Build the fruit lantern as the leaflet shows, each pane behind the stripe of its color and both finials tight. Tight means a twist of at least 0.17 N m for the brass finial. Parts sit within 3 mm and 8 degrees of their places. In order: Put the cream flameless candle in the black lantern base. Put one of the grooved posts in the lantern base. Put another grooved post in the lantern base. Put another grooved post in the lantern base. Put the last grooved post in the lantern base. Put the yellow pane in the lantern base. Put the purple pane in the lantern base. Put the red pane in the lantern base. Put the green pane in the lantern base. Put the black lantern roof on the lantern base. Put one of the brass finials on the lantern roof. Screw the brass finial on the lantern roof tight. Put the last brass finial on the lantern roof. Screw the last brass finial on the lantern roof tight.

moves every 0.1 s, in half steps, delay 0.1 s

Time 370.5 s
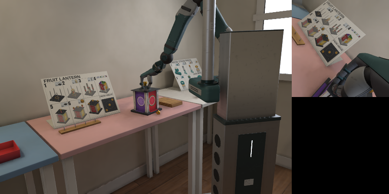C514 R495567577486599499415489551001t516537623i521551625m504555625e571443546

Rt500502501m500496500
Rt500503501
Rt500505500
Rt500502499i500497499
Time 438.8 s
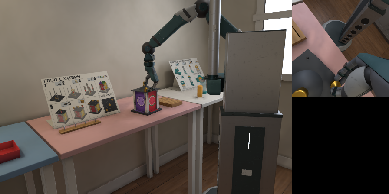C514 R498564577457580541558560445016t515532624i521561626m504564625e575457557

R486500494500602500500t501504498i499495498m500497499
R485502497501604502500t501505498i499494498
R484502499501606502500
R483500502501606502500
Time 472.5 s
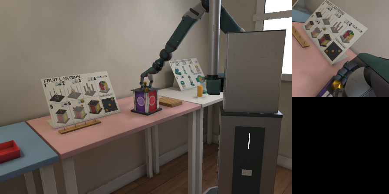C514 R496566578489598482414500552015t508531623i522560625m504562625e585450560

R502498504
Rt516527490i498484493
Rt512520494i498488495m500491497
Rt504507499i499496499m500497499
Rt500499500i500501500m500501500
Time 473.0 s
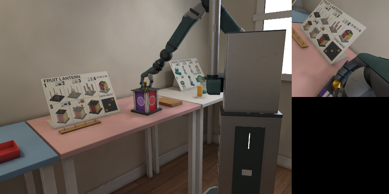C514 R497566578489598481415500553015t509531623i522560625m504562625e585449561

Rt500497500i500503500m500503500
Rt500496500i500505500m500505500
Rt504495500i500507500m500506500
Rt505496500i499506499m500504500
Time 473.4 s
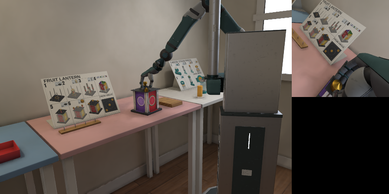C514 R497565579488597481415500553023t508527623i522565625m504566625e586449561

Rt505498501i499503500
Rt503500501
hold
Rt501501500
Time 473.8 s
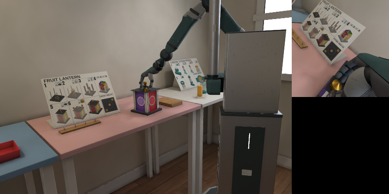C514 R497565579488597481415500553030t514524624i521569625m504569625e586449561

hold
Rt501500500
R500496500
R500476500
R500452500
R504428498
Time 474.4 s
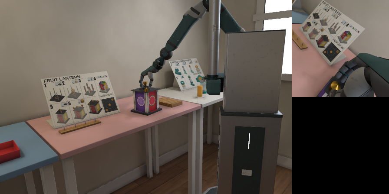C514 R496562579488597481415500553029t515525624i521569626m504569625e587449560

R510416497502498499500
R524418490507490496500
R543428482511482494500
R555442476514478493500
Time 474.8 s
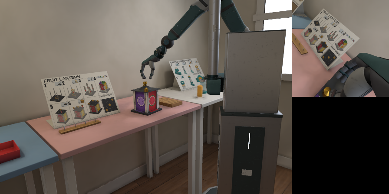C514 R500546577490598484413499549029t515525624i521569626m504569625e598442557

R563454474517476493500
R565462473517474493500
R563464474516474492500
R550470479512478494500
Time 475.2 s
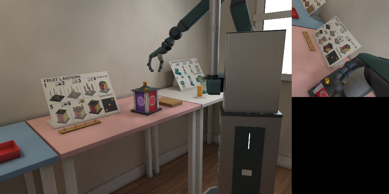C514 R514536573496600494405498532029t515525624i521569626m504569625e614436552

R535478484509484495500
R518490491504492495500
hold
hold
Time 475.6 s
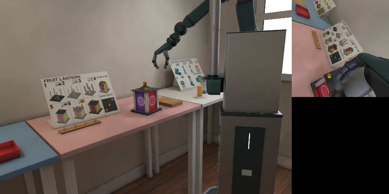C514 R520532570500600500403500523029t515525624i521569626m504569625e623435550

R500500500
hold
hold
hold
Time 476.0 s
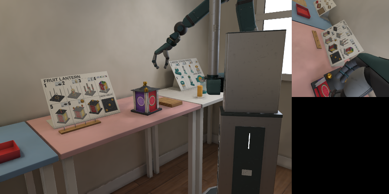C514 R520532570500600500403500523029t515525624i521569626m504569625e623435550

hold
hold
hold
hold
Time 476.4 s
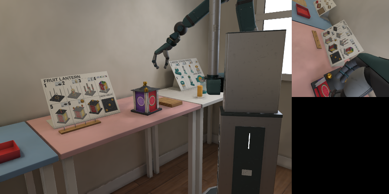C514 R520532570500600500403500523029t515525624i521569626m504569625e623435550

done
